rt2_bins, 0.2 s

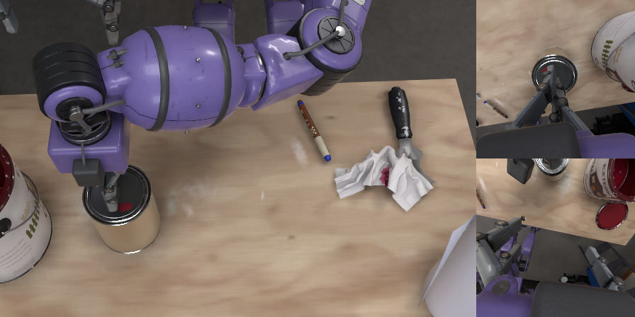R 392 -291 1153, 0 0 -100, 0 -100 0, 128. L 571 -241 1012, 0 0 -100, 0 -100 0, 0. Camera 965 -70 1776, -49 2 -87, 4 100 0

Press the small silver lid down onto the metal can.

0 128 128 128 128 128 128 0 128 127 129 128 128 128 175
